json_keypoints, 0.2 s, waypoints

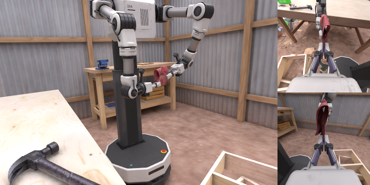R 377 -39 865, -22 98 0, 97 22 9, 2. L 355 52 899, 16 -92 -34, -99 -17 0, 2. Camera 1146 -615 1035, -84 49 -22, 51 86 -6
{"right": {"points": [403.6, -156.4, 864.4, 366.6, -41.7, 863.7, 387.5, -37.0, 865.6]}, "left": {"points": [336.1, 163.3, 940.0, 344.4, 50.5, 898.6, 366.2, 54.2, 898.6]}}

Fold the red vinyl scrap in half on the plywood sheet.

{"right": {"points": [403.5, -156.3, 864.4, 367.1, -41.5, 863.7, 387.0, -37.0, 865.6]}, "left": {"points": [333.1, 171.9, 934.9, 329.2, 55.0, 898.4, 378.0, 63.9, 898.3]}}
